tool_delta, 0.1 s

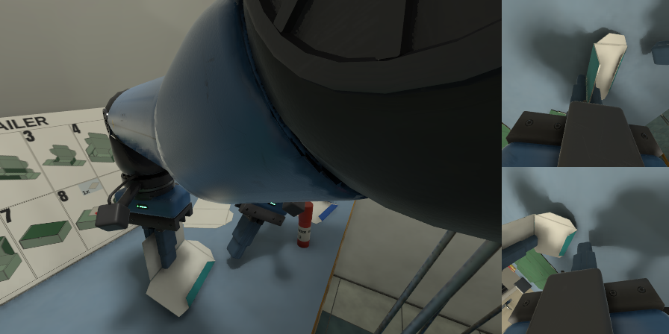R -32 285 336, -49 83 -25, 74 55 38, 0. L -146 266 298, 0 100 0, 97 0 -25, 4. Base. Camera 321, -1 35 94, 100 2 0

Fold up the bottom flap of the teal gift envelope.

R510495503500487481501 L501499491500500523496 B500500500
